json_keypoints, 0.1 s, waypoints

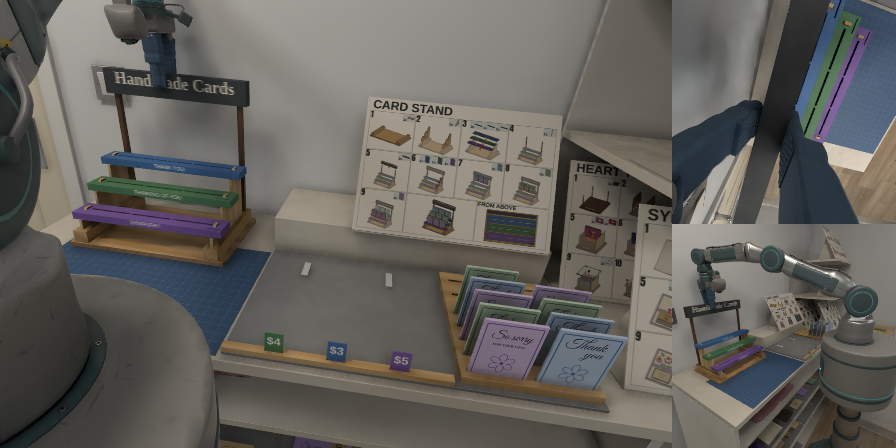R 777 -40 345, -3 -4 -100, -93 37 1, 23. Base. Camera -216 -193 478, 86 -25 -45, -24 -97 8
{"arm": {"points": [779.9, -34.2, 465.2, 796.6, -47.5, 345.2, 756.7, -31.7, 345.6]}, "base": [0.0, 0.0, 0.000]}

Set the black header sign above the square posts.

{"arm": {"points": [779.7, -35.3, 463.4, 791.8, -45.2, 343.4, 761.6, -33.3, 343.7]}, "base": [0.1, -0.9, 0.000]}
